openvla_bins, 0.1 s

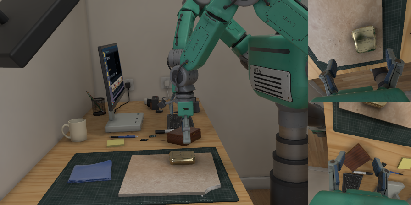R 114 36 1311, 6 98 21, -100 5 7, 72. L 112 120 1114, 5 98 21, 5 -21 98, 113. Base. Camera 469, -6 -98 -21

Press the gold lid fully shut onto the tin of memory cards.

128 128 128 128 128 128 157 134 119 116 128 128 128 253 128 128 128
